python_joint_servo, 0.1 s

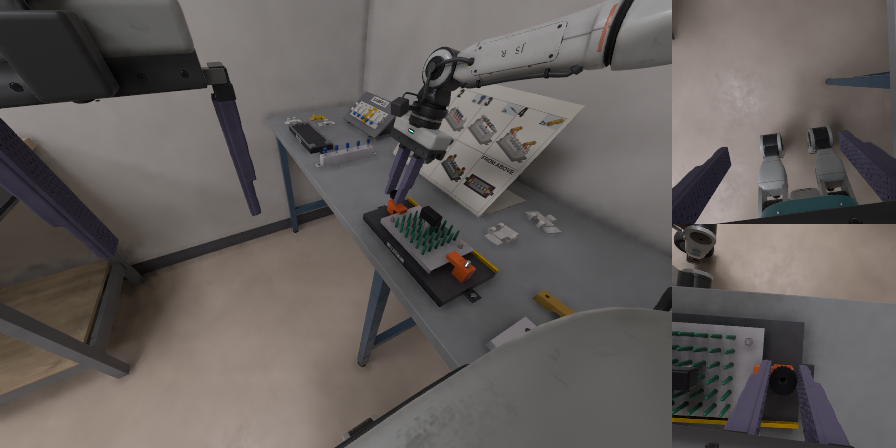R joints -40 133 24 83 -42 70 102, 495 -368 80, 2 20 -98, 100 -7 0, 31. L joints 111 14 -68 90 -67 115 -94, 371 31 249, 0 0 -100, 0 -100 0, 128. Torso joints 280. Base. Head -26 43. Camera 144 -36 405, 66 -32 -68, -44 -90 0
right.servo_j([-0.697, 2.318, 0.423, 1.453, -0.736, 1.226, 1.776])
right.gripper.move(0.031)
left.servo_j([1.941, 0.241, -1.188, 1.574, -1.171, 2.009, -1.643])
left.gripper.move(0.128)
torso.move(0.280)
base.move(0.000, 0.000, 0.000)
head.move(-0.450, 0.749)

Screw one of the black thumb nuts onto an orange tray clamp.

right.servo_j([-0.737, 2.316, 0.468, 1.418, -0.748, 1.276, 1.623])
right.gripper.move(0.000)
head.move(-0.448, 0.749)
